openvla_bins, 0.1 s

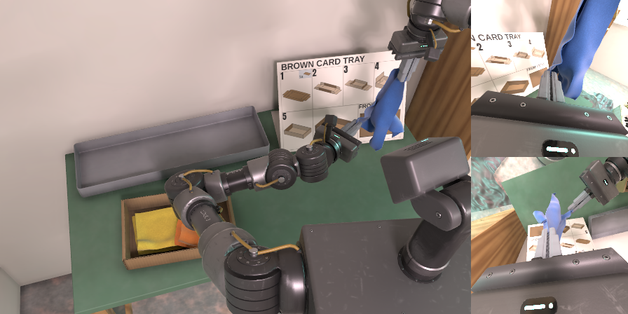R 405 -196 1094, -1 61 79, -98 16 -14, 2. L 322 -85 1222, 66 -48 58, 75 52 -41, 2. Base. Camera 1203, -2 -61 -79

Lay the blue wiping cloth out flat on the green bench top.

130 130 129 129 121 120 5 125 128 126 124 128 135 11 128 128 128
